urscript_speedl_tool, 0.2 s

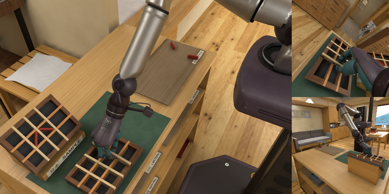R -110 771 475, -2 100 -4, -51 -4 -86, 4, tips 16 37 125, 24 56 126, 6 56 125, -10 41 59, -22 40 54. Base. Camera 810, 0 73 69, 100 0 0

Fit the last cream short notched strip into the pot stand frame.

speedl(in_tool([0.001, 0.001, 0.005, 0.00, 0.00, 0.00]), a=5)
rq_move(255)
set_thumb([0.000, 0.000, 0.000])
set_index([0.000, 0.000, 0.000])
set_middle([0.000, 0.000, 0.000])
set_ring([0.000, 0.000, 0.000])
set_little([0.000, 0.000, 0.000])
set_base([0.000, 0.000, 0.00])
